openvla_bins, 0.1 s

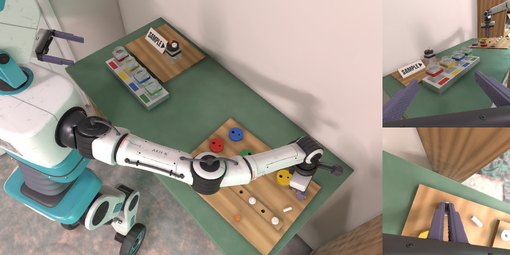R 378 227 1007, 21 64 74, -56 70 -44, 8. L -488 -323 1246, 97 19 12, -10 84 -53, 128. Base. Camera 996, 0 -54 -84

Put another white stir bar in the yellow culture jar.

128 124 123 128 128 128 12 128 128 128 128 128 128 255 128 128 128
